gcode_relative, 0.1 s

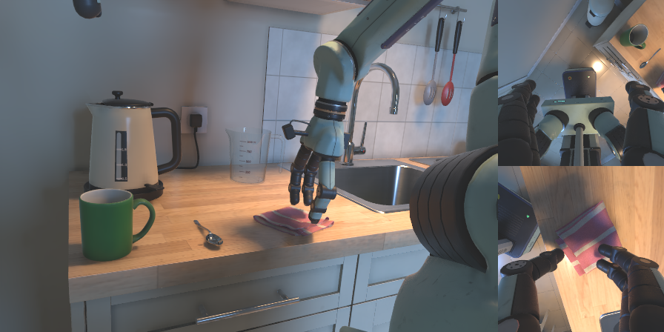R 293 -558 50, 12 -2 -99, 51 -86 8, 59, tips 0 -41 177, 15 40 178, -15 40 178. L 448 -42 356, 0 0 -100, 0 -100 0, 152, tips 0 92 177, 15 -91 178, -15 -91 178. Camera 160 179 290, 33 -92 -23, -93 -35 6

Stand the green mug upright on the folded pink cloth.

T1 G91 G1 X1.0 Y0.4 Z1.3 A0.0 B0.6 C3.8 S59.3
